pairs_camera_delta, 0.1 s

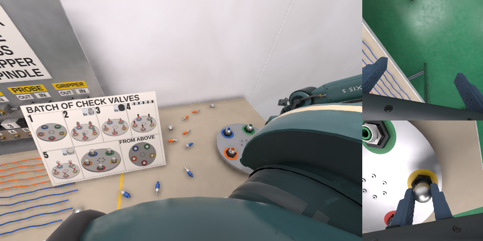R 375 82 562, 0 72 70, 100 -3 4, 27. L -467 297 84, 0 71 70, -51 61 -61, 110. Base. Head -34 45. Camera 535, 0 -71 -70

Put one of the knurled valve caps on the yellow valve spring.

R: position x=+1 y=+0 z=+2 rotation rx=+0.6 ry=+10.9 rz=+10.4 grip=-5 | L: position x=+0 y=+0 z=+0 | base forward=+0 left=+0 turn_left=+0.0
